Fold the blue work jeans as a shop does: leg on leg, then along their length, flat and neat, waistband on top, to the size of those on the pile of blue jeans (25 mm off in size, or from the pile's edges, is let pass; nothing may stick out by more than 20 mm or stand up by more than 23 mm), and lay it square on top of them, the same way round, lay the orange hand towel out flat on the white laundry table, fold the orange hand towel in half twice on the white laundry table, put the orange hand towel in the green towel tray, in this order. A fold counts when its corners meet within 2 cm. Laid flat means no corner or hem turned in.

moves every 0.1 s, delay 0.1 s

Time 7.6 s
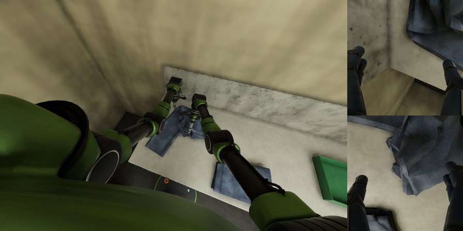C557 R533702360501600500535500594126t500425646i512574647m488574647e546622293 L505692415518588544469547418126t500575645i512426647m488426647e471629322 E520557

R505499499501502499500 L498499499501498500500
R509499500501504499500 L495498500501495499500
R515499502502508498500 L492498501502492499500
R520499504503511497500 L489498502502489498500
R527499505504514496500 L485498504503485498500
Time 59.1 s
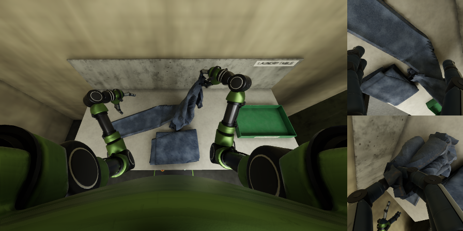C563 R539628375465582545550557435002t500478644i512493643m488501646e555648272 L417667359516596522560473576126t500575645i512426647m488426647e431650263 E500563

R481498497 B501486500
R482498497 B501486500
R483498497 B501486500
R484498497 B501487500
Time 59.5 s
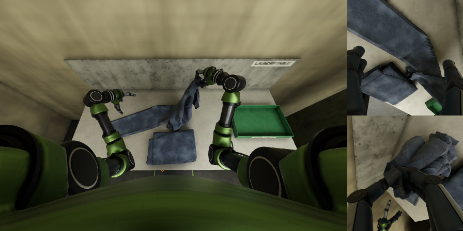C563 R533629374465582545550557435002t500478644i512493643m488501646e553648271 L417667359516596522559473576126t500575645i512426647m488426647e432650263 E500563

R484498497 B501487500
R484498497 B501488499
R484498497 B501488500
R485498497 B501489500
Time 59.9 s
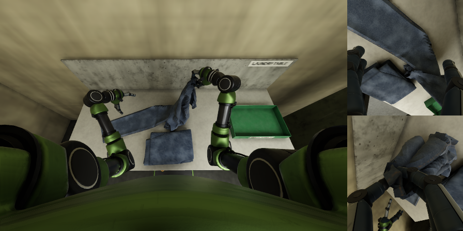C563 R528629374465582545550557435002t500478644i512493643m488501646e552649270 L417667359516596522560473576126t500575645i512426647m488426647e432650263 E500563

R485498497 B501489500
R487498498 B501489500
R487498498 B501490500
R488499498 B500491500
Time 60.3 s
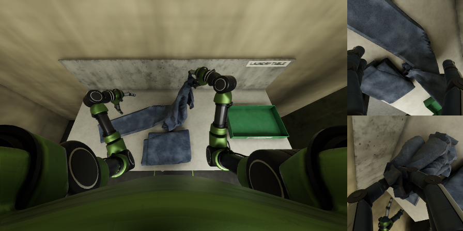C563 R523628374465582545550557435002t500478644i512493643m488501646e551649270 L417667359516596522559473576126t500575645i512426647m488426647e432650263 E500563

R488499497 B500491500
R488498496 B501491500
R489498497 B501491500
R491498498 B500492500
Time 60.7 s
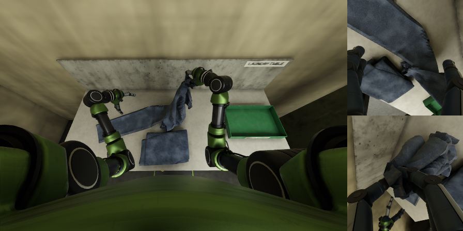C563 R519628374465582545550557435002t500478644i512493643m488501646e550649270 L417667359516596522559473576126t500575645i512426647m488426647e432650263 E500563

R491499498 B500493500
R492498497 B501494500
R492498498 B501494500
R492498498 B500494500
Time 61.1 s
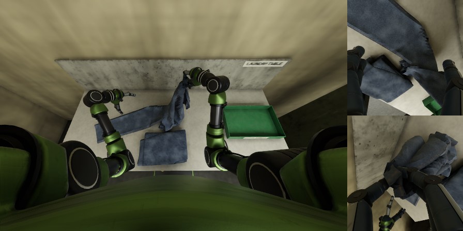C563 R516629373465582545550557435002t500478644i512493643m488501646e549649270 L417667359516596522560473576126t500575645i512426647m488426647e432650263 E500563

R493498498 B500494500
R494498497 B500495500
R496498498 B500496500
R496499498 B500497500
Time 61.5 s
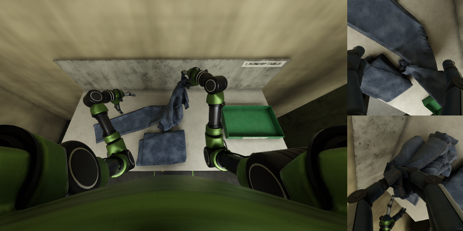C563 R514629373465582545550557435002t500478644i512493643m488501646e548649270 L417667359516596522560473576126t500575645i512426647m488426647e432650263 E500563

R496498498 B501497500
R496498498 B501497500
hold
R499499499 B500499500
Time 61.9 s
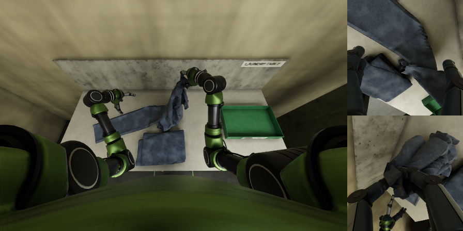C563 R512629373465582545550557435002t500478644i512493643m488501646e548649270 L417667359516596522559473576126t500575645i512426647m488426647e433650263 E500563

R499498498
hold
hold
hold
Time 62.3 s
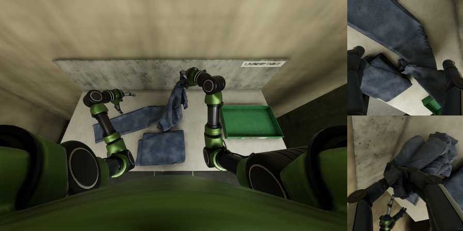C563 R512629373465582545550557435002t500478644i512493643m488501646e548649270 L417667359516596522559473576126t500575645i512426647m488426647e432650263 E500563

hold
hold
hold
R504502498500500500500
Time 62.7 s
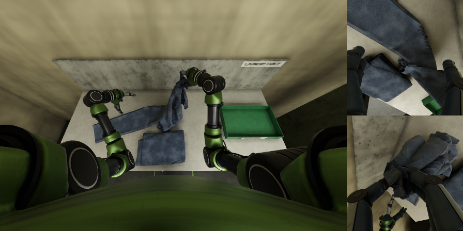C563 R512629373465582545550557435002t500478644i512493643m488501646e548649270 L417667359516596522559473576126t500575645i512426647m488426647e433650263 E500563

R507507498499500500500
R511513498498500499500
R514518498498500499500
R519524498497500498500
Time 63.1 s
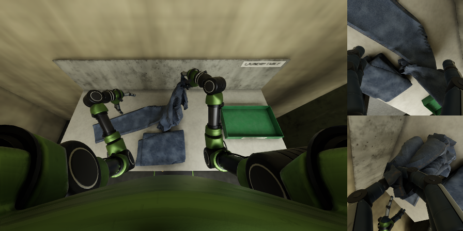C563 R514631373466583544551556434002t500478644i512493643m488501646e549649269 L417667359516596522559473576126t500575645i512426647m488426647e433650263 E500563

R523529498497500497500
R526533498496500497500
R526534498496500497500
R526534498496500497500
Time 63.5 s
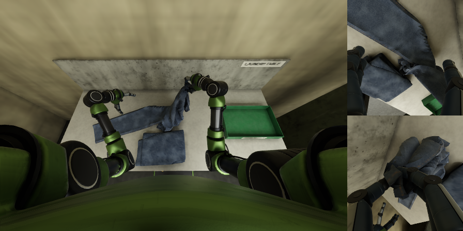C563 R521641373468586541553552432002t500478644i512493643m488501646e550650265 L417667359516596522559473576126t500575645i512426647m488426647e432650263 E500563

R526534498496500497500
R525534499496500497500
R526534499496501497500
R526534499496500497500
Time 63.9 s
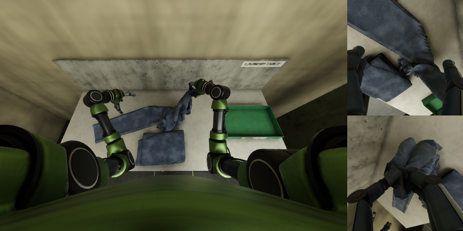C563 R529653373471588537554547430002t500478644i512494643m488501646e551650262 L417667359516596522559473576126t500575645i512426647m488426647e432650263 E500563

R527536498496500497500
R527536498496500497500
R527536499496500497500
R526535499496500496500
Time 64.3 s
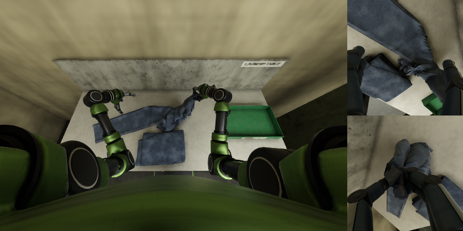C563 R538665373474591533556542428002t500479644i512494643m488501646e552651260 L417667359516596522559473576126t500575645i512426647m488426647e432650263 E500563

R526535499496500496500
R525535499496501496500
R525535499496501497500t500522491
R524535499496500497500
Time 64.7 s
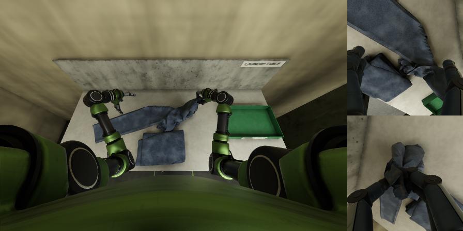C563 R546677373478593528557536426002t500479644i512494643m488501646e553651260 L417667359516596522559473576126t500575645i512426647m488426647e432650263 E500563

R524536498496500497500
R524537499496500497500
R524537500496500497500
R524537501497500497500
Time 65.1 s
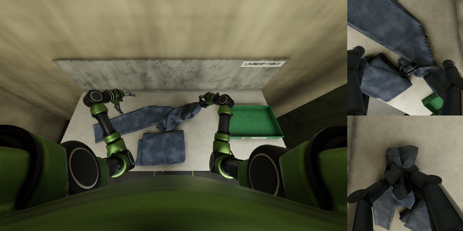C563 R554689373481595524558531425002t500479644i512494643m488501646e554651261 L417667359516596522559473576126t500575645i512426647m488426647e432650263 E500563

R524537501498500497500
R523537500498500498500
R522537499497500498500
R522537499497500498500
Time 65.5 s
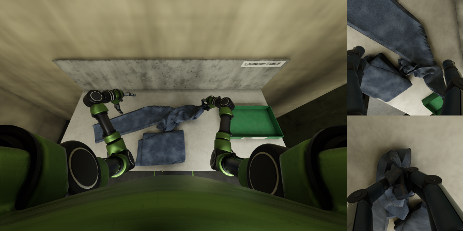C563 R561702373483596521559527424002t500479644i512494643m488501646e556650264 L417667359516596522560473576126t500575645i512426647m488426647e432650263 E500563

R522537499497500497500
R522539498
R523539497497500497500
R523538498
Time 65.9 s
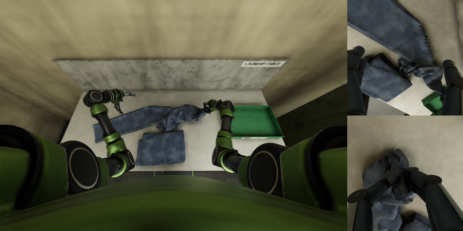C563 R569714373485597518560523423002t500479644i512494644m488501646e559649268 L417667359516596522559473576126t500575645i512426647m488426647e432650263 E500563

R523536498497501497500
R521532499
R518528499498500498500
R514522499498500498500
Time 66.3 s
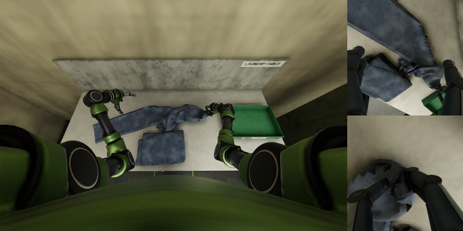C563 R576726373488598515560519422001t500479644i512494644m488501646e562647273 L417667359516596522560473576126t500575645i512426647m488426647e432650263 E500563

R511516500
hold
hold
R501501499
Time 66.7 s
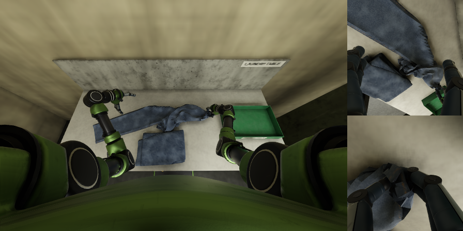C563 R579732373489598513560517422001t500479644i512495644m488500646e565645278 L417667359516596522560473576126t500575645i512426647m488426647e432650263 E500563

hold
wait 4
R502500500
hold
hold
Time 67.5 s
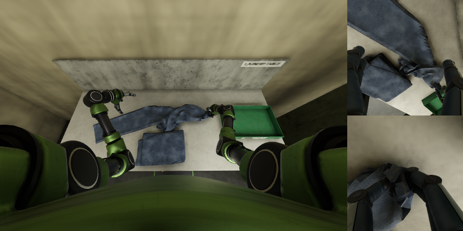C563 R580732373489599513560517422001t500479644i512495644m488500646e565645278 L417667359516596522560473576126t500575645i512426647m488426647e432650263 E500563

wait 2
Rt500520491i500488493m500484491
Rt500510496i500504499m500499497
Rt500490501i500525504m500524502
Rt500478502i500546503m500538501
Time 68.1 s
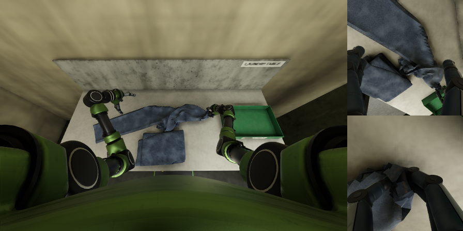C563 R580732373489599513560517422003t500480643i512497644m488503646e565645279 L417667359516596522560473576126t500575645i512426647m488426647e432650263 E500563

Rt500474502i500544502m500536501
R500500499t500482501i500529500m500527499
Rt500493500i500513499m500513499
Rt500499500i500504499m500505499
